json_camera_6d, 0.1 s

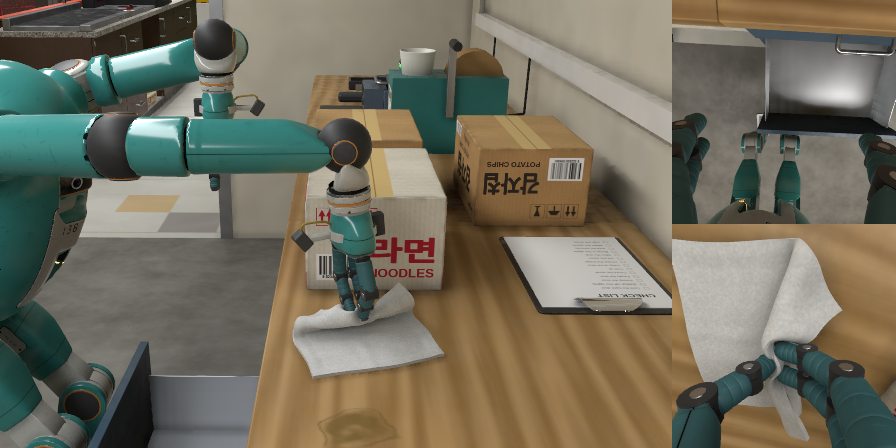R 32 116 1078, 9 93 36, -35 -31 88, 0, tips 0 -15 144, 12 0 145, -12 0 145. L -211 -98 1399, 0 94 35, 0 35 -94, 126, tips 0 75 145, 12 -74 147, -12 -74 147. Camera 1387, 0 -94 -35
{"right": {"position": [0.032, 0.116, 1.078], "rotation": [-0.931, 0.210, -0.300, -0.354, -0.311, 0.882], "gripper": 0.000, "thumb": [0.000, -0.015, 0.144], "index": [0.012, 0.000, 0.145], "middle": [-0.012, 0.000, 0.145]}, "left": {"position": [-0.211, -0.098, 1.399], "rotation": [1.000, 0.005, -0.002, -0.004, 0.346, -0.938], "gripper": 0.126, "thumb": [0.000, 0.075, 0.145], "index": [0.012, -0.074, 0.147], "middle": [-0.012, -0.074, 0.147]}}

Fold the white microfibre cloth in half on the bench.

{"right": {"position": [0.042, 0.126, 1.055], "rotation": [-0.916, 0.273, -0.294, -0.367, -0.273, 0.889], "gripper": 0.000, "thumb": [0.000, 0.012, 0.131], "index": [0.012, -0.018, 0.135], "middle": [-0.012, -0.019, 0.135]}, "left": {"position": [-0.211, -0.098, 1.399], "rotation": [1.000, 0.006, -0.002, -0.004, 0.346, -0.938], "gripper": 0.126, "thumb": [0.000, 0.075, 0.145], "index": [0.012, -0.074, 0.147], "middle": [-0.012, -0.074, 0.147]}}
